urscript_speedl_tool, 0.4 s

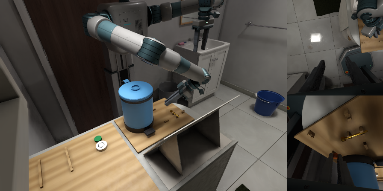R 116 577 764, -70 71 9, -13 -1 -99, 13. L 330 308 951, 0 100 -1, -84 -1 -54, 60. Base. Camera 655, -3 56 83, 100 5 0

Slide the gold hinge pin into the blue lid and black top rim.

speedl(in_tool([-0.224, 0.005, -0.195, 0.07, 0.09, -0.05]), a=5) # right
rq_move(255) # right
speedl(in_tool([0.000, 0.000, 0.000, 0.00, 0.00, 0.00]), a=5) # left
rq_move(136) # left
set_base([0.000, 0.000, 0.000])
